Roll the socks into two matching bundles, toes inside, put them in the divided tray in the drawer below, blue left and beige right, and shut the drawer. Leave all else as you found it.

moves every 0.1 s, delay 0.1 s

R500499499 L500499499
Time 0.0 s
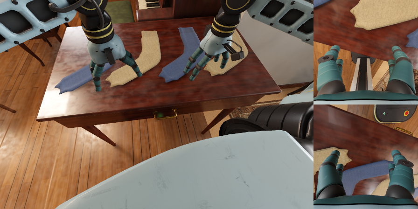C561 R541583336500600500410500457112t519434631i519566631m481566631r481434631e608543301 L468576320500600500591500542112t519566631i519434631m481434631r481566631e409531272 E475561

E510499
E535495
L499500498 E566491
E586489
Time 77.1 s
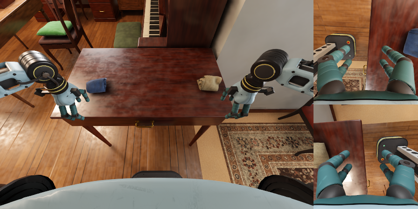C558 R575613321500600500495500400070t518457631i519543631m481544631r481457631e622545262 L419613320500600500496500600070t519543631i519457631m481457631r481544631e374546259 E500558

B434498501
B436498501
B440498501
B445498501
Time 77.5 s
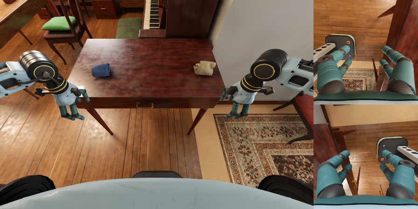C558 R574613321500600500495500400070t518457631i519543631m481544631r481457631e622545263 L419613320500600500496500600070t519543631i519457631m481457631r481544631e374546260 E500558

B451498501
B458499501
B466499500
B475499500
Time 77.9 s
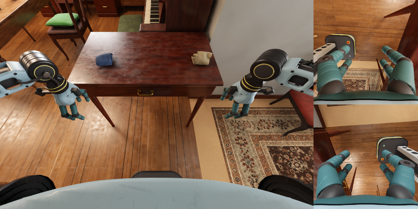C558 R574613322500600501495501400070t518457631i519543631m481544631r481457631e622545263 L419613320500600500496500600070t519543631i519457631m481457631r481544631e374546260 E500558

B484499500
B493500500
hold
hold
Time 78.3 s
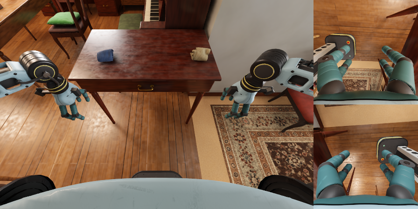C558 R574613322500600501495501400070t518457631i519543631m481544631r481457631e622545263 L419613320500600500496500600070t519543631i519457631m481457631r481544631e374546261 E500558

hold
hold
hold
hold
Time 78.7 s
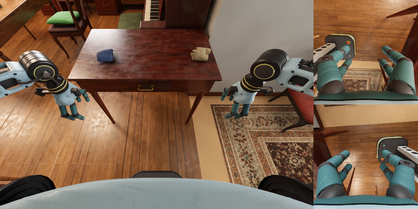C558 R575613321500600500495500400070t518457631i519543631m481544631r481457631e622545262 L419614320500600500496500600070t519543631i519457631m481457631r481544631e374546259 E500558

hold
L515507513506500500500t500497500i500503500m500504500r500497500
L531514525511501500500t500496500i500502500m500502500
L543519534515501500500t500493500i500511500m500512500r500488500
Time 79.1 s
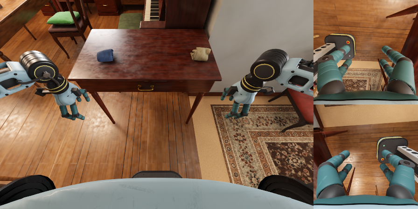C558 R575613321500600500495500400070t518457631i519543631m481544631r481457631e622545262 L420614321500600502496498600069t519543631i519457631m481457631r481543631e374546260 E500558

L546520537517501500500t500496500i500504500m500505500r500496500
L546520537518501500500t500495500i500505500m500505500r500495500
L546520536518501500500t500495500i500504500m500504500r500496500
L546522536518501499500t500498500i500503500m500503500r500497500e528509539
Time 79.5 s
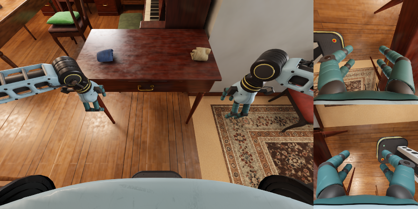C558 R574613321500600500495500400070t518457631i519543631m481544631r481457631e622545262 L435621334499598519497481598057t519537631i519464631m481464631r481536631e380548274 E500558

L546523536518501499500t500488498i500519497m500519497r500481497e532513538
L545525536518501499500t500499500i500502500m500501500r500498500e534517535
L544527535519501500500t500500501i500499500
L543530534519502500500t500504501m500493501
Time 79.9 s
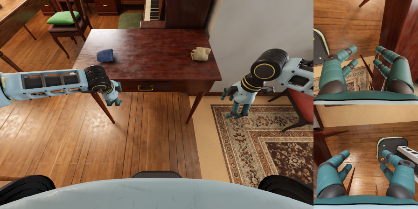C558 R574613321500600500495500400070t518457631i519543631m481544631r481457631e622545262 L451629347499592538498462592038t519528630i519474630m481475630r481525630e390552287 E500558

L542531534519502499500
L542532533519501499500
L541533533520501499500
L542534532520501500500e551535513
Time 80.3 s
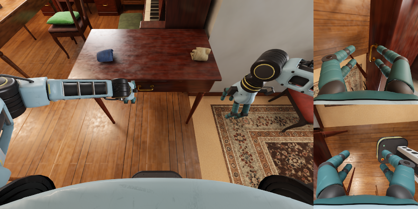C558 R574613321500600500495500400070t518457631i519543631m481544631r481457631e622545262 L465640360500582557500443582048t519532631i519468631m481468631r481532631e404562296 E500558

L539533530519501500500e556525513
L528522520513501500500e543513510
L514510510e523504505
hold
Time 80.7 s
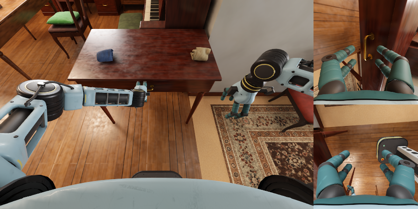C558 R574613321500600500495500400070t518457631i519543631m481544631r481457631e622545262 L478651371500569572500428569048t519532631i519468631m481468631r481532631e422571300 E500558

hold
hold
L500499499501500500500
hold
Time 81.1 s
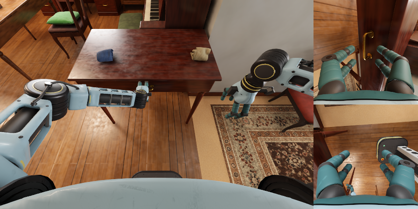C558 R574613321500600500495500400070t518457631i519543631m481544631r481457631e622545262 L479651372500567574500426567048t519532631i519468631m481468631r481532631e424571301 E500558

L499505504t500495500i500505500m500505500r500495500
L499516513
L499524521t500495500i500505500m500505500r500495500
L499525524t500494500i500505500m500505500r500494500
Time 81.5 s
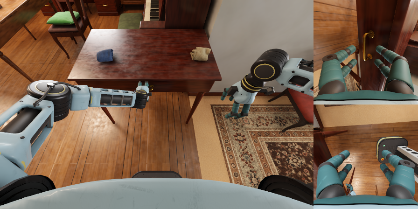C558 R574613321500600500495500400070t518457631i519543631m481544631r481457631e622545262 L479654374500567574501426567042t519529631i519471631m481471631r481529631e425573301 E500558

L499520521t500494500i500505500m500505500r500494500
L499514515t500494500i500505500m500505500r500494500
L499508509t500494500i500505500m500505500r500494500
Lt500494500i500505500m500505500r500494500
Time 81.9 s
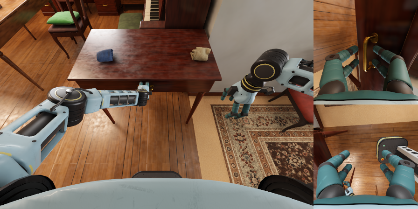C558 R574613321500600500495500400070t518457631i519543631m481544631r481457631e622545262 L479661382500567574501426567030t519522631i519476631m481476631r481523631e434578299 E500558

Lt500494500i500505500m500505500r500494500
Lt500494500i500505500m500505500r500494500
L499499495t500494500i500505500m500505500r500494500
L499499488499500500500t500494500i500505500m500505500r500494500
